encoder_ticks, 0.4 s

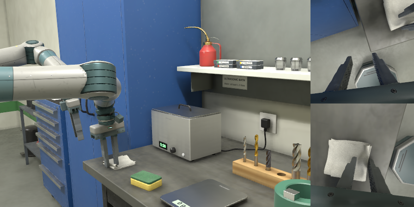R joints 91 32 -109 100 -95 71 -22, 618 -155 14, 5 0 -100, -100 -2 -5, 30. L joints 102 17 -108 110 -93 72 -97, 555 9 104, 14 -2 -99, -16 -99 0, 51. Torso joints 767. Camera 76 -1279 474, 55 81 -18, 82 -57 -4
3088,2409,807,3185,963,2853,1798,30,3207,2246,820,3302,993,2864,948,51,767

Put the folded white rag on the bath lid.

3081,2401,810,3153,968,2849,1775,9,3206,2245,820,3298,994,2864,945,51,767
